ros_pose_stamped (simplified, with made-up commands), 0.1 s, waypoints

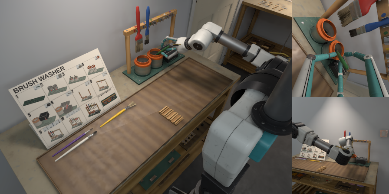R 644 -446 151, 81 -8 -59, 30 -80 52, 30, tips 0 -22 200, 19 11 199, -18 10 200. Base. Camera -30 386 851, 49 -50 -72, -70 -71 2
pose: {position: {x: 0.6439, y: -0.4457, z: 0.1506}, orientation: {x: 0.851, y: 0.264, z: 0.418, w: 0.178}}
gripper: {position: 0.0302}
thumb: {thumb_x: 0.0000, thumb_y: -0.0219, thumb_z: 0.1998}
index: {index_x: 0.0186, index_y: 0.0106, index_z: 0.1991}
middle: {middle_x: -0.0184, middle_y: 0.0105, middle_z: 0.1998}
base: {forward: 0.0000, left: 0.0000, turn_left: 0.000}

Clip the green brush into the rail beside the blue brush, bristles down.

pose: {position: {x: 0.6546, y: -0.4469, z: 0.1380}, orientation: {x: 0.850, y: 0.263, z: 0.420, w: 0.179}}
gripper: {position: 0.0295}
thumb: {thumb_x: 0.0000, thumb_y: -0.0218, thumb_z: 0.1999}
index: {index_x: 0.0180, index_y: 0.0101, index_z: 0.1999}
middle: {middle_x: -0.0182, middle_y: 0.0103, middle_z: 0.1998}
base: {forward: 0.0000, left: -0.0001, turn_left: 0.000}
